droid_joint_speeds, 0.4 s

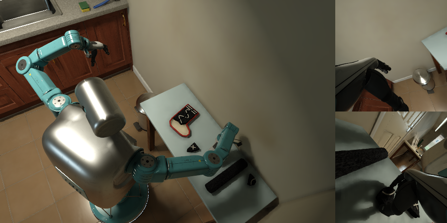R joints 78 48 -86 54 97 -108 -162, 440 -441 825, 0 0 -100, -98 21 0, 35, tips 15 12 124, 16 81 126, 6 44 74. L joints 94 83 -55 124 83 -88 39, 431 368 1130, 0 0 -100, -100 0 0, 96, tips 15 12 123, 21 -106 124, 4 -106 125. Torso joints 285. Base. Camera -112 -418 2055, 45 25 -86, 58 -82 6

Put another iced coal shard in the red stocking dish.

[0.00, 0.00, 0.00, 0.00, 0.00, 0.00, 0.00, 0.82, 0.002, 0.030, -0.004, 0.003, -0.034, -0.005, 0.000, 0.000, -0.010, 0.00, 0.00, 0.00, 0.00, 0.00, 0.00, 0.00, 0.00, 0.000, 0.000, 0.000, 0.000, 0.000, 0.000, 0.000, 0.000, 0.000, 0.000, 0.000, 0.000, 0.000]
